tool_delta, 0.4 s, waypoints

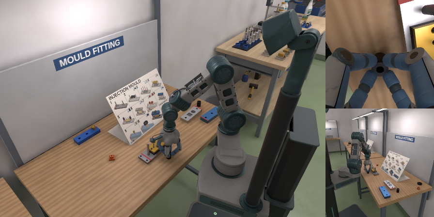R 25 929 885, 0 100 0, 20 1 98, 21, tips 0 -19 157, 20 0 157, 0 21 157, -20 0 157. Base. Camera 1819, 0 59 81, 100 1 0

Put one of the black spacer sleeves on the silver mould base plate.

R501500473500501500485t500507497i488500494m500486493r514500493 B500500500
